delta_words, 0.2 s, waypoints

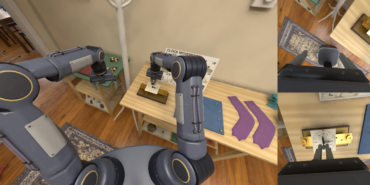R 113 596 567, 0 100 0, 92 0 -39, 12. L -200 486 426, 0 100 0, 99 0 11, 110. Base. Camera 736, 0 78 62, 100 0 0

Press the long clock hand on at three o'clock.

R down 6 tipaway 0 close 12 L right 0 tipaway 0 B500500500
